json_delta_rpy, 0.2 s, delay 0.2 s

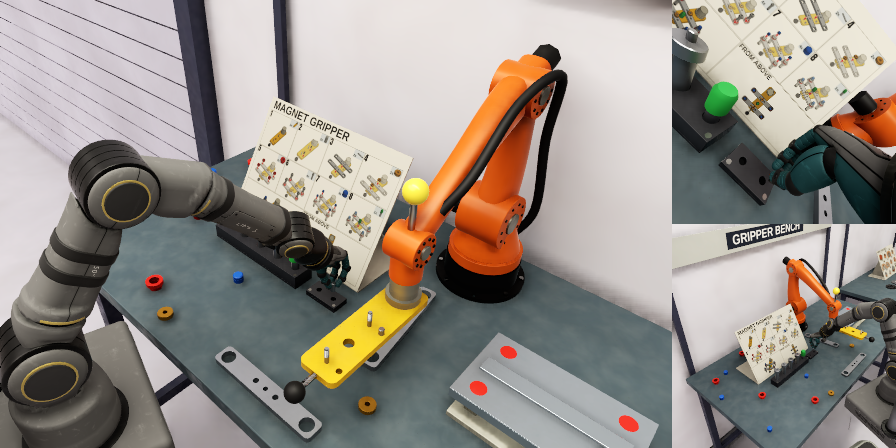R 550 72 57, 0 0 -100, 96 27 0, 2, tips 13 33 104, 17 47 105, 3 50 105. Base. Camera 146 -597 782, 42 68 -60, 86 -52 1

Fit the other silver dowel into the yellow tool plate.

{"arm": {"position": {"x": -17.9, "y": -12.1, "z": 33.5}, "rotation": {"roll": -0.1, "pitch": -1.4, "yaw": 0.1}, "grip": 0.00, "thumb": {"thumb_x": 0.6, "thumb_y": 3.0, "thumb_z": -1.0}, "index": {"index_x": 0.1, "index_y": -1.4, "index_z": -0.4}, "middle": {"middle_x": -0.2, "middle_y": -1.0, "middle_z": -0.1}}}
